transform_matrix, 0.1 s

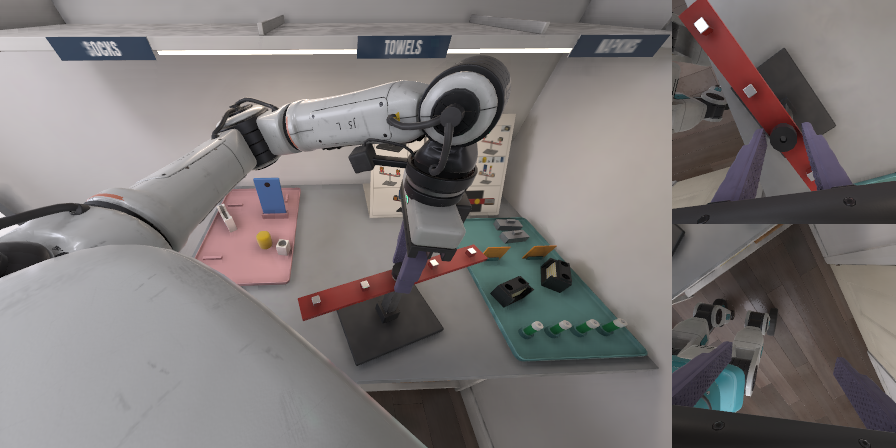R 281 -264 1108, -17 0 -99, 2 -100 0, 128. L 367 92 1038, -1 -1 -100, 86 51 -1, 45. Base. Head 38 45. Camera 134 50 1360, 56 44 -71, 62 -79 0
right matrix: 0.985 0.016 -0.172 0.281 0.017 -1.000 0.002 -0.264 -0.172 -0.005 -0.985 1.108; gripper: 0.128
left matrix: -0.506 0.862 -0.010 0.367 0.863 0.506 -0.007 0.092 -0.001 -0.012 -1.000 1.038; gripper: 0.045
base: 0.000 0.000 0.000
head: 0.665 0.786

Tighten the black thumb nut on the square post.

left matrix: -0.506 0.862 -0.017 0.365 0.862 0.506 -0.012 0.092 -0.002 -0.021 -1.000 1.038; gripper: 0.040
